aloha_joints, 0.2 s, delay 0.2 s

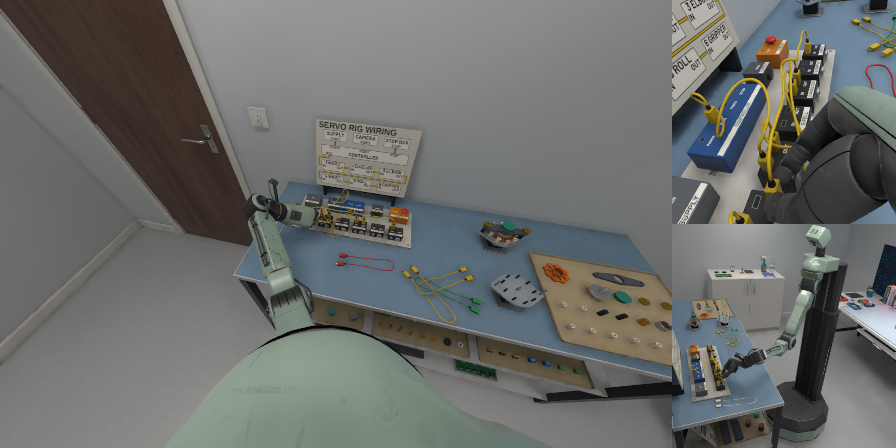R joints -17 33 74 -49 -98 135, 755 15 89, 63 -19 -75, -39 -92 -10, 2, tips 19 42 148, 21 72 150, 8 54 75, -14 51 67. Torso joints 621. Base. Head -8 50. Camera 107 -10 777, 64 -9 -76, -13 -99 0
[-0.304, 0.581, 1.286, -0.862, -1.717, 2.356, 0.02, 0.019, 0.042, 0.148, 0.021, 0.072, 0.150, 0.008, 0.054, 0.075, -0.014, 0.051, 0.067, 0.621, 0.000, 0.000, 0.000, -0.133, 0.869]

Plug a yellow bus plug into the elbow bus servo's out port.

[-0.242, 0.602, 1.274, -0.735, -1.660, 2.380, 0.00, 0.021, 0.054, 0.145, 0.023, 0.060, 0.146, 0.008, 0.054, 0.076, -0.014, 0.052, 0.067, 0.621, 0.000, 0.000, 0.000, -0.131, 0.869]
